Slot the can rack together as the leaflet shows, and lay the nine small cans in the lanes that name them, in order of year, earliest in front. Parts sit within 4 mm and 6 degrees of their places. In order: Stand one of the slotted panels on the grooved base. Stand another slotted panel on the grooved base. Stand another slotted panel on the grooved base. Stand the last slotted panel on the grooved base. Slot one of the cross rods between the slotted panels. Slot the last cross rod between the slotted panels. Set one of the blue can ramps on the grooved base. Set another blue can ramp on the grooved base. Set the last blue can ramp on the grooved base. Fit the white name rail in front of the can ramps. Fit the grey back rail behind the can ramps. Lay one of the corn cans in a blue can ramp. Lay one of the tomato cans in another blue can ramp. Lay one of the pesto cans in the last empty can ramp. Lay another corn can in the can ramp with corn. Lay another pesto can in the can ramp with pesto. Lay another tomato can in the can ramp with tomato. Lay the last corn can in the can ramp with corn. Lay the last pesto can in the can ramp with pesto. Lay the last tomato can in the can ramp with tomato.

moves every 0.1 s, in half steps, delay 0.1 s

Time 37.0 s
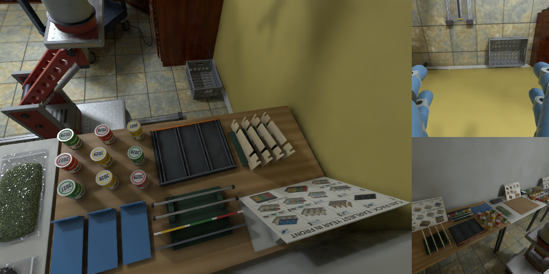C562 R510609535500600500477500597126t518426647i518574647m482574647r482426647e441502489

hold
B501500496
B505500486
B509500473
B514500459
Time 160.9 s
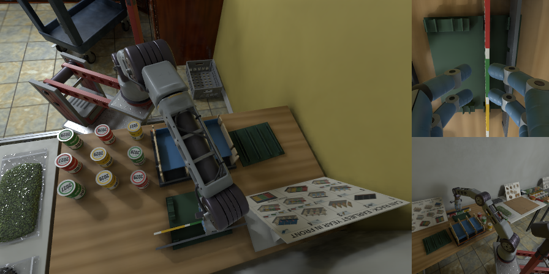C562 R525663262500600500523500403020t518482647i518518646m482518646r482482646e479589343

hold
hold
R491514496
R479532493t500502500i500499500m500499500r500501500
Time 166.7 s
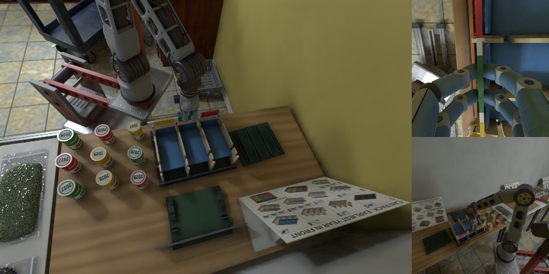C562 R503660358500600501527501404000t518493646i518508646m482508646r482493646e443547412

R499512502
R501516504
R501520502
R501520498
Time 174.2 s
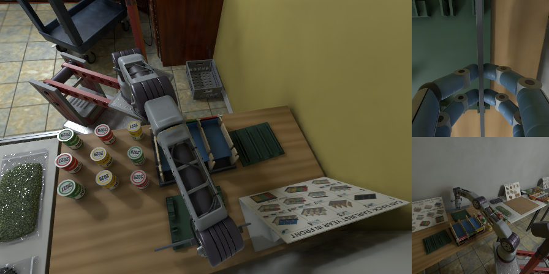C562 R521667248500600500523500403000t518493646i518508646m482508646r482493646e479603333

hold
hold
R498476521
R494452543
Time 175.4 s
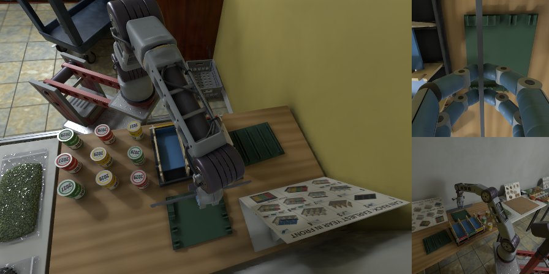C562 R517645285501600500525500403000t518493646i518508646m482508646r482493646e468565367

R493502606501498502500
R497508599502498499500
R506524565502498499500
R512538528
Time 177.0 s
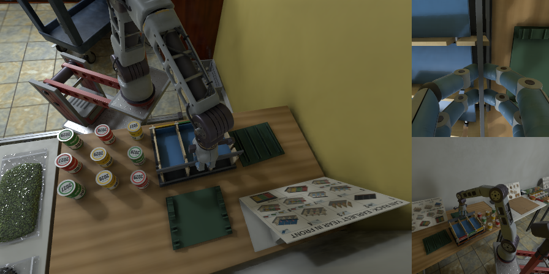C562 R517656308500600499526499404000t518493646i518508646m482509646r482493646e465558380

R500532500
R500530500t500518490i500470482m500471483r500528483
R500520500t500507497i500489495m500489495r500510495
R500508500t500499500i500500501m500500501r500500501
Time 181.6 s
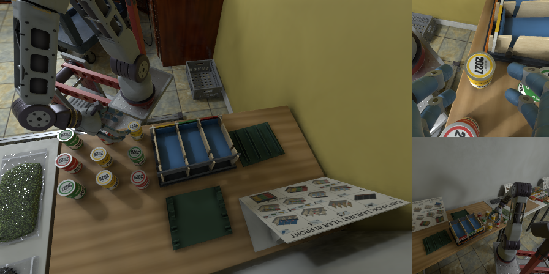C562 R441662343560573532547500412066t518459647i518541647m482541646r482459647e427552388

R532562518
R529556514
R524544512
R514524506
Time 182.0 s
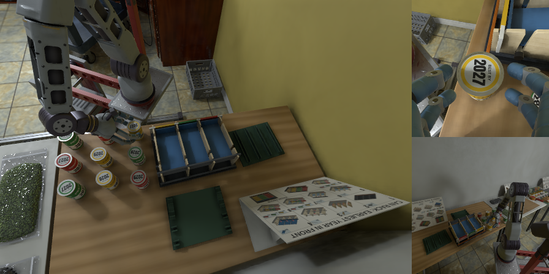C562 R447674347560573533547500412066t518459647i518541647m482541646r482459647e427554381

hold
hold
Rt500502500i500498500m500498500r500502500
Rt500505500i500495500m500495500r500505500
Rt500509500i500491500m500491500r500508500
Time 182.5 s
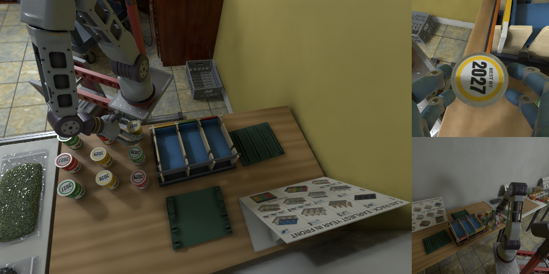C562 R448676347560573532547500412064t518460647i518540647m482540646r482459647e427554381

Rt500510500i500489500m500489500r500511500
Rt500504499i500494499m500494499r500506499
Rt500513497i500481496m500481496r500520496
Rt500520494i500473491m500472491r500528491
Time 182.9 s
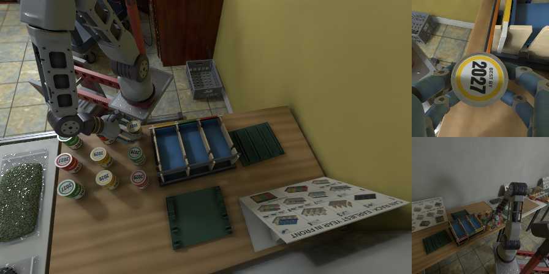C562 R448676347560573532547500412046t518469647i518531646m482531646r482468647e427554381

Rt500521494i500472491m500470490r500530490
Rt500518495i500475492m500473492r500527491
Rt500514496i500479494m500477493r500523493
R500502500t500512497i500482495m500481495r500519495
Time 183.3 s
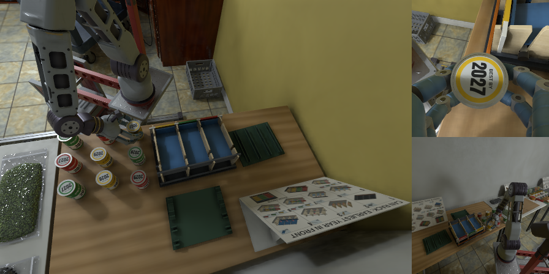C562 R448676347560573532547500412040t519472646i518528646m482529646r482470646e427554381

R502500499t500510497i500485496m500483496r500517495
Rt500509497i500486496m500485496r500516496
Rt500509498i500487497m500486497r500515497
R500502500i500488497
R500500500i500487497m500485496r500516496
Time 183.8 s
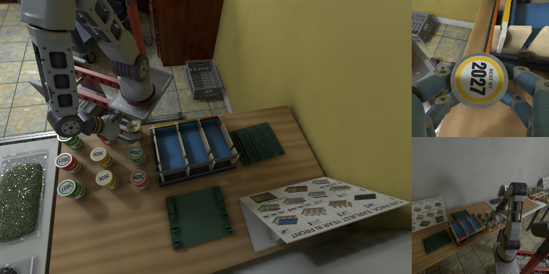C562 R449676347560573532547500412041t519471646i518528646m482529646r482470646e427554381

R499494498
R500470500r500515496
R502442499
R501430502t499508498i500488497m500486497
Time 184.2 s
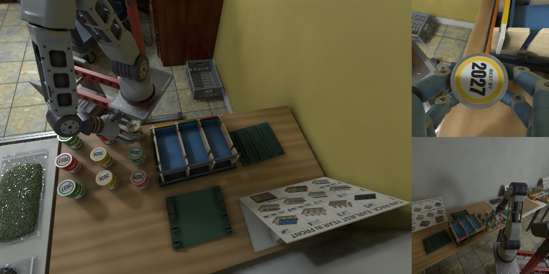C562 R449672347560573532547500412041t519471646i518528646m482529646r482470646e429552386

R499438502
R498462501
hold
hold
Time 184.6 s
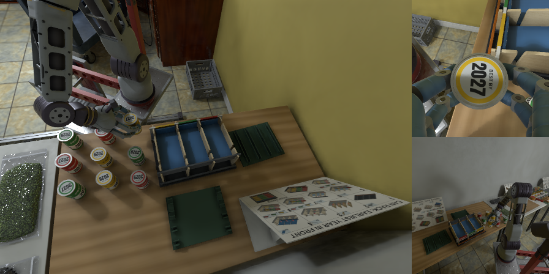C562 R449661347560573532547500412041t518471646i518528646m482530646r482470646e430550393

hold
R508496498496502507500
R516492497490504517500
R522488498487504527500
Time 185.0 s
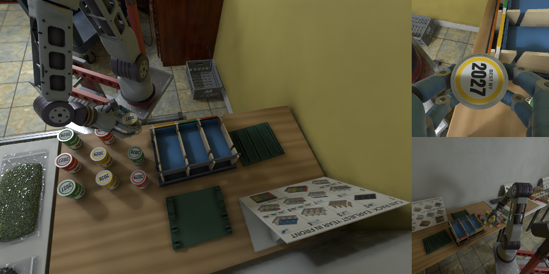C562 R450661347557576530546500411041t518471646i518528646m482530646r482470646e433549397

R526486497486506531500
R527486494484508532500
R527490492482508532500
R527490494484508532500i500489497r500514497
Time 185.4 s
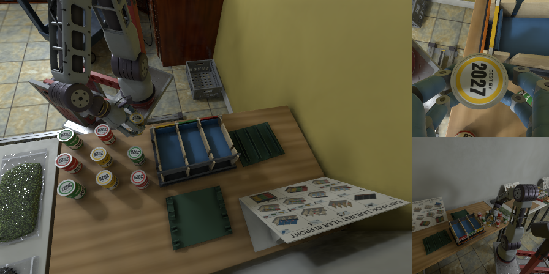C562 R455659346539590519542500409041t518471646i518528646m482530646r482470646e437547412

R528490496484508530500
R527490494484508530500
R527488494484506532500
R527488494484506532500
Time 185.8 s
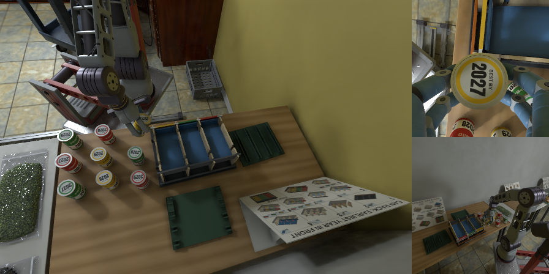C562 R459658344521598507537499407041t518471646i518528646m482530646r482470646e437547420

R528490496482508530500
R530492495482508530500
R530490495484508532500
R529490494484508532500
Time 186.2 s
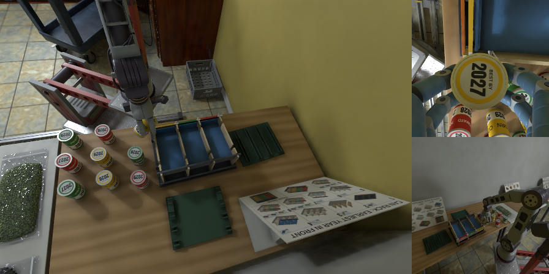C562 R466656343494600492533495406041t518471646i518528646m482530646r482470646e435547422

R529492494484508530500
R531494493484508530500
R533494492484508532500
R534498494484508532500
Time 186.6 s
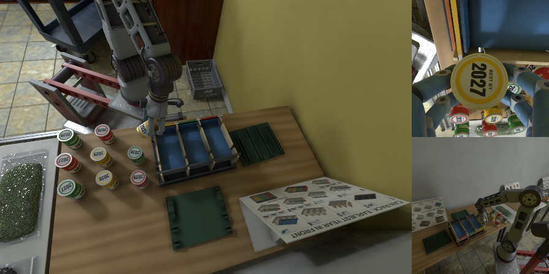C562 R471654341470594481529490405041t518471646i518528646m482530646r482470646e440547415

R534500494484508532500
R536500494484506532500
R539502491486506529500
R547508490486506525500
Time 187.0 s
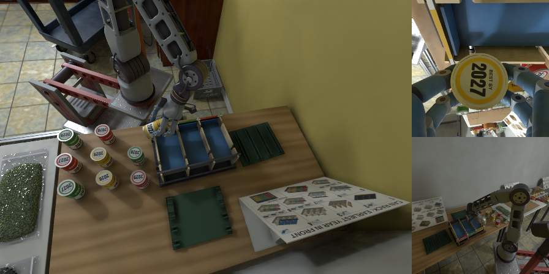C562 R478653339448581473527485405041t518471646i518528646m482530646r482470646e453549405

R551514489489504520500
R533510492495502512500
hold
R500498500
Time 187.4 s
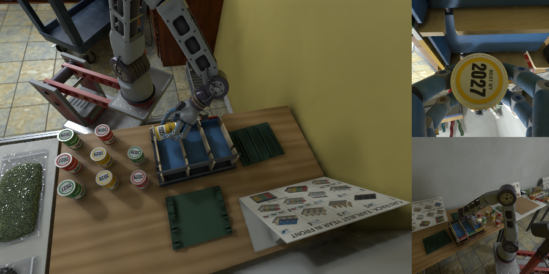C562 R486655338438573470526483405041t518471646i518528646m482529646r482470646e463552399

hold
R500500500
R499506498499500502500
R498514499499502504500
R498516499
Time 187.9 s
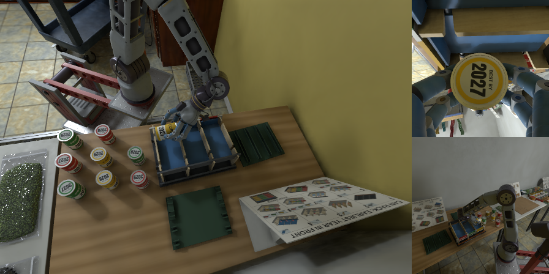C562 R486656337437572470526483405041t518471646i518528646m482529646r482470646e465553398

R497512497
R494512495
R490512495
R494514495497500505500
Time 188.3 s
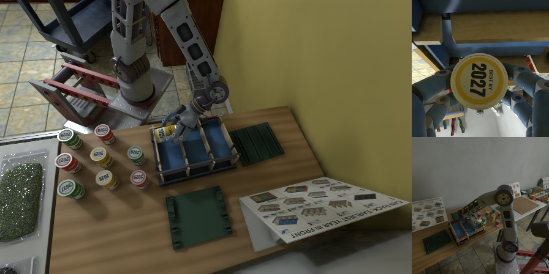C562 R485659336437571470526483405041t518471646i518528646m482529646r482470646e466553397

R503516497497502511500
R508520500
R508522498499500504500
R505524496
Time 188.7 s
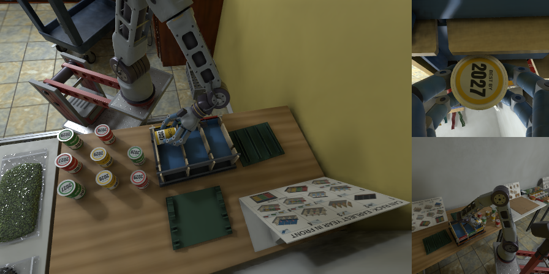C562 R485663336433568470526483405041t518471646i518528646m482529646r482470646e472556393

R505526496t500506499i500492499m500489498r500511498
Rt500502499i500497499m500496499r500504499
R500502500t500499500i500501500m500501500r500499500
hold
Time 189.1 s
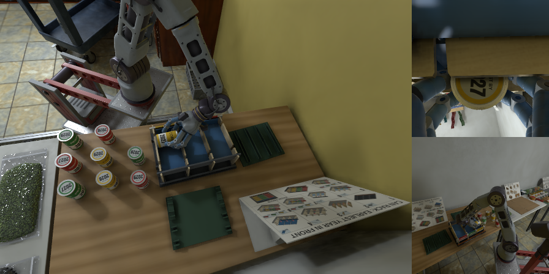C562 R486667335432567469526483405043t519470646i518529646m482530646r482469647e474557392

R500498500t500499500i500501500m500501500r500499500
R501496502i500501500m500501500
R501494502t500497500i500503500m500503500r500497500
Rt500494500i500506500m500506500r500495500
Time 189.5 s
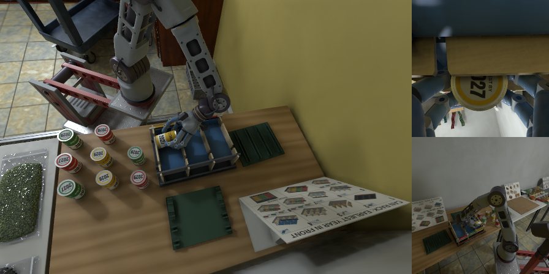C562 R486666336432567469526483405047t519468646i518531646m482531646r482468647e474557392

Rt500494500i500507500
Rt500496500i500506500
Rt500499500i500502500
Rt500501500
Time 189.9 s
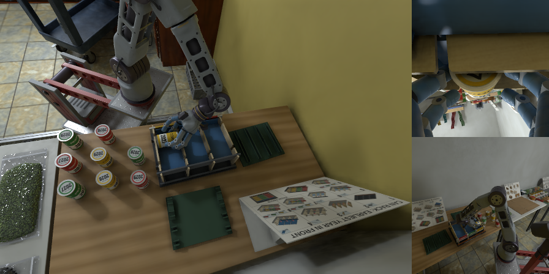C562 R486666336432567469526483405061t519461646i518538646m482536646r482464646e474557392

R500496500t500499500i500501500m500503500r500497500
R494474502501500498500t500497500i500503500m500505500r500495500
R483452505502500493500
R459454495505500482500
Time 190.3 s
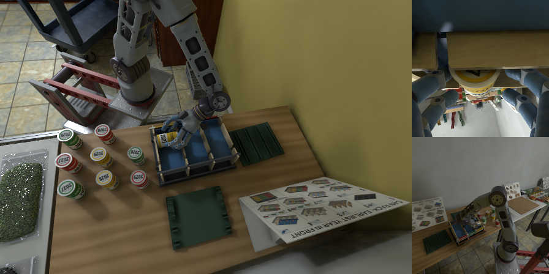C562 R486664336433568470526483405062t519461646i518539646m482538646r482462646e472556393

R437474483508500471500r500499500
R423486479508500464500
R421490479508498464500
R421490479510498464500t500501500
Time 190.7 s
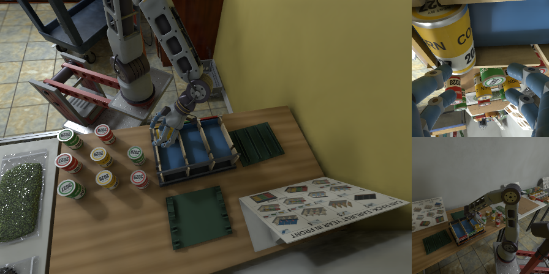C562 R472657333450583474522484404066t519458646i518541646m482541646r482459646e449548405

R421490479510498464500
R422488481508498464500
R424490482509498466500
R424490481511498466500
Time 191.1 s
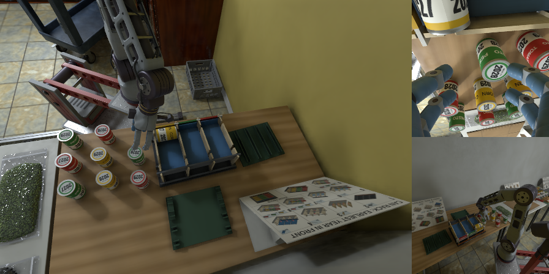C562 R456655329475595480519485403066t519459646i518541646m482541646r482459646e438547416

R423490479511498466500
R421492477508498464500
R421496477508498464500
R421498477509498466500
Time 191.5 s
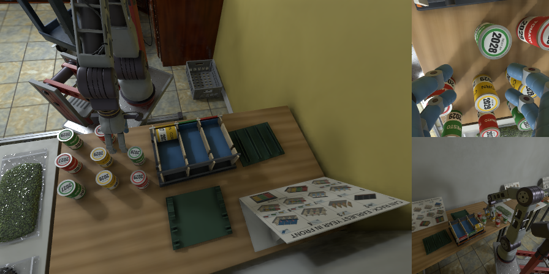C562 R440654324502599488517488402066t519459646i518541646m482541646r482459646e438547414

R421500477511498466500
R421504477510498464500
R422508475508498464500
R422510475509498466500
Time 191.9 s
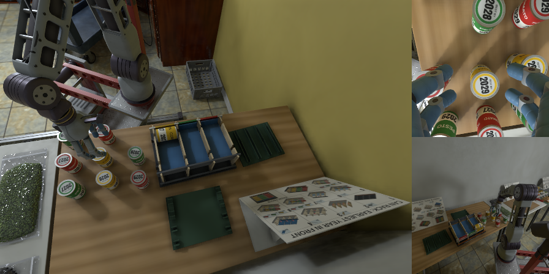C562 R423654319529596495515491402066t519459646i518541646m482541646r482459646e431549398

R420512475511498466500
R421514477511498466500
R423514479511500466500
R423514479510500464500
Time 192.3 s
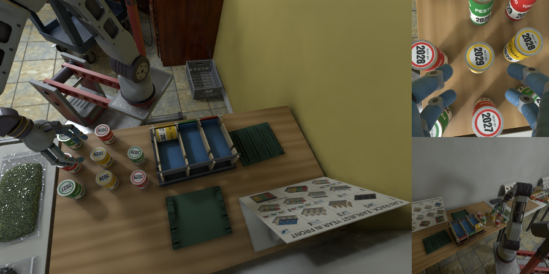C562 R407656314552585503514494401066t519459646i518541646m482541646r482459646e414557380

R423518479510498464500
R423520479508498464500
R425518480509500466500
R435514484508500471500
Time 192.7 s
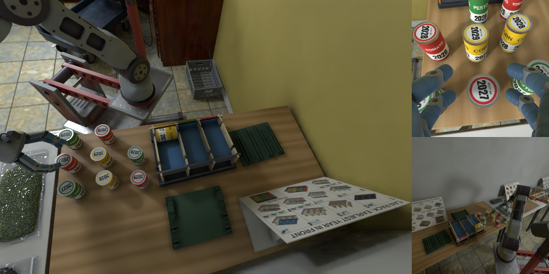C562 R391659309573568509514498401066t519459646i518541646m482541646r482459646e394571366

R450510485507498475500
R472506491504498486500
R491504496
hold
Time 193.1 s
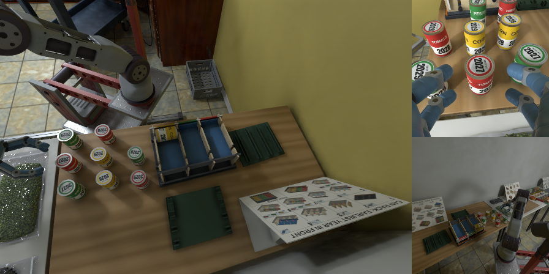C562 R382660307582556512515500401066t519459646i518541646m482541646r482459646e386580361

hold
R513522502
R528546504
R541560505
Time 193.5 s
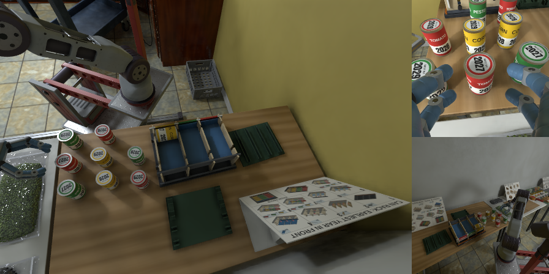C562 R385665307582556512515500401066t519459646i518541646m482541646r482459646e387580360

R545560506
R543554504
R537542504500500500500
R522522504
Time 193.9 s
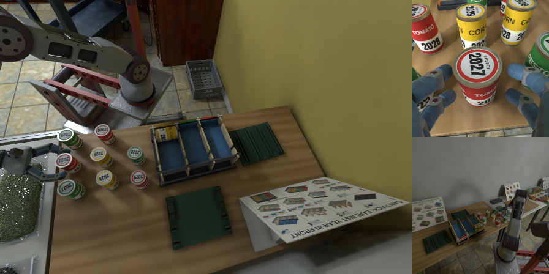C562 R394677308582556512515500401066t519459646i518541646m482541646r482459646e388581357

hold
hold
Rt500502500i500498500m500498500r500502500
Rt500505500i500495500m500495500r500505500
Rt500508500i500491500m500491500r500509500
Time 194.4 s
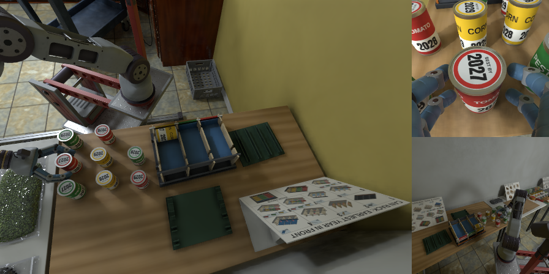C562 R395678309582556512515500401062t519461647i518539646m482540646r482461646e389581357

Rt500510500i500489500m500489500r500511500
Rt500507499i500490499m500490499r500510499
Rt500515496i500478494m500478494r500523494
Rt500524492i500466487m500465487r500536486
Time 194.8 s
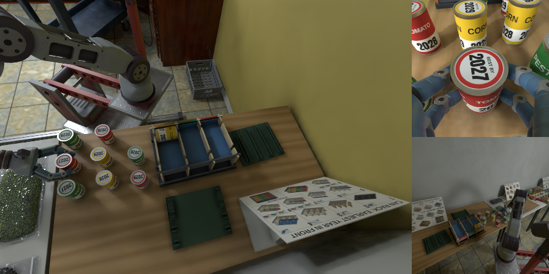C562 R395678309582556512515500401045t519469646i518530646m482531646r482468646e389581357

R500502500t500524492i500466487m500464486r500536486
Rt500521493i500469489m500467488r500534488
Rt500519494i500472491m500470490r500531490
Rt500517495i500474492m500472491r500528491
Rt499516495i500476492m500474492r500527491
Rt499515495m500475492r500526492
Ri500477493m500475493
R500496500t500515496
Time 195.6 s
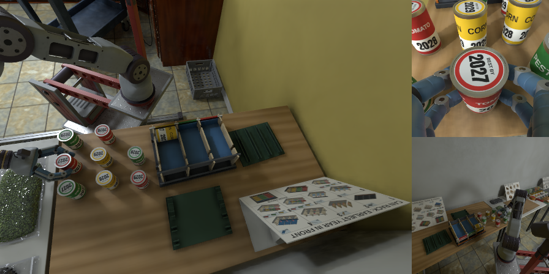C562 R395678309582556512515500401043t518470646i518529646m482531646r482469646e389581357

R500470500
R502442501
R502430501
R500438500
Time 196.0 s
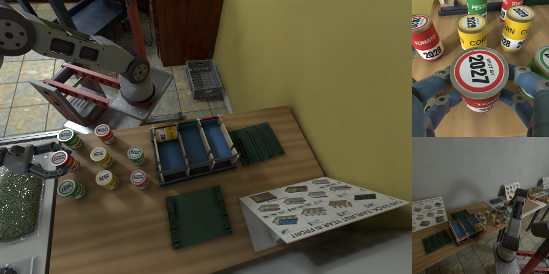C562 R395668309582556512514500401042t519471646i518529646m482531646r482469646e392576360

R500462500
hold
hold
hold
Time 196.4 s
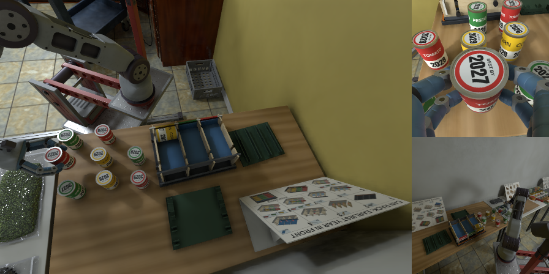C562 R395663309582556512515500401042t519471646i518529646m482531646r482469646e393574362

R521476507498500507500
R542450515494500516500
R560432520493500525500
R571432521491502528500
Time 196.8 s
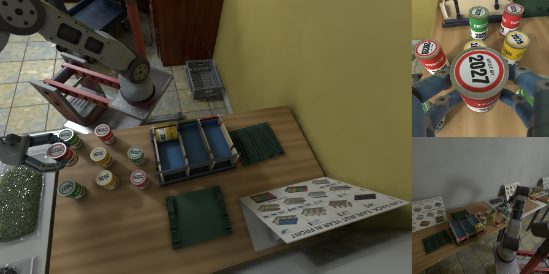C562 R403655311576565510514498401042t519471646i518529646m482531646r482469646e403565370

R586440523492502529500
R595456527492500529500
R598474530492500529500
R597484532492500529500t500514496i500478493m500476492r500525492
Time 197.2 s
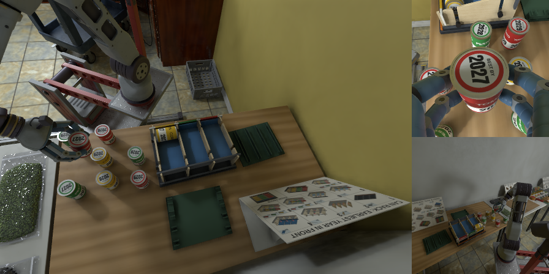C562 R422646317559580505514495401042t519471646i518529646m482531646r482469646e423552389

R599492534491500528500
R601494533491500528500
R603496533491500528500
R603496531491500528500
